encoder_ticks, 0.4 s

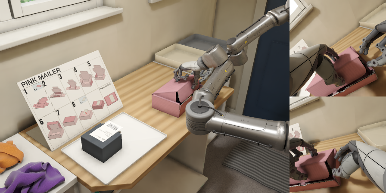R joints 123 64 -128 111 -150 20 -15, 679 -145 891, 26 73 -64, 94 -34 -1, 34, tips 15 26 134, 26 76 136, 7 76 135, -11 43 71. L joints 82 29 -62 103 42 -96 81, 693 -43 912, 16 0 -99, -99 3 -16, 71, tips 11 -7 134, 25 -95 135, 7 -95 135, -11 -44 71. Torso joints 507. Base. Camera 169 1100 1591, 48 -71 -52, -83 -56 0
3443,2772,592,3314,336,2275,1881,34,15,26,134,26,76,136,7,76,135,-11,43,71,2982,2376,1346,3223,2522,960,2969,71,11,-7,134,25,-95,135,7,-95,135,-11,-44,71,507,0,0,2048

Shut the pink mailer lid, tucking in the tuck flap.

3432,2771,599,3315,327,2285,1881,37,14,22,134,26,76,135,7,76,135,-11,43,71,2978,2375,1343,3220,2519,964,2969,57,12,-13,134,25,-95,135,7,-95,135,-10,-43,71,506,0,0,2048
